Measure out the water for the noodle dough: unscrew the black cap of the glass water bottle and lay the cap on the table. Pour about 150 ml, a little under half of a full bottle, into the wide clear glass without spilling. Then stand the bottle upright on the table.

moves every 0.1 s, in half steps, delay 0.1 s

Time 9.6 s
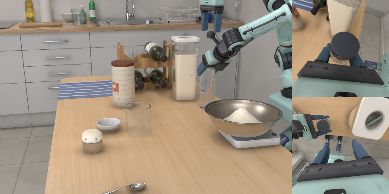C517 R566543615500600500454500589072e634512627 L559582597473565570593500536057e644515543

L503504495508500502500
L503508495508500502500
L503510495
L502510496
L500510500502500501537
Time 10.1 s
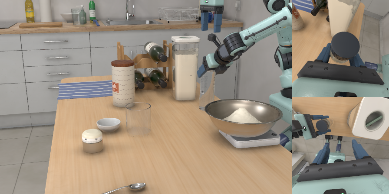C517 R566543615500600500454500589072e634512627 L560584597472562573593500536057e643516541

hold
hold
hold
R500502500500500500495
R498506490500502500500 L503504499504500502500
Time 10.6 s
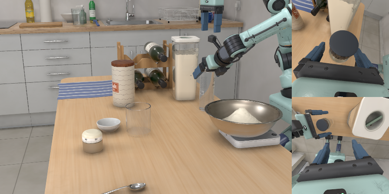C517 R566543615500600500454500589067e634512627 L559584597472562573593500536094e643517541

R494512477 L503506499510500503500
R491522452 L501512498519500507500
R486534432500502500500 L501514498527500509500
R485546417499504502500 L499518497532500512500
R484558415 L500516500536500514500
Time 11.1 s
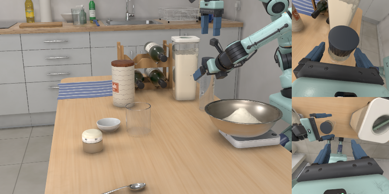C517 R564547606500600500455500589067e632516622 L560586597469551580593500536094e642519538

R484568422500504500500 L497516505537500515500
R485572434500504500500 L495516509536500514500
R489566451 L494512511530500511500
R493552467 L495510506522500509500
R497530480 L497504505515500506500
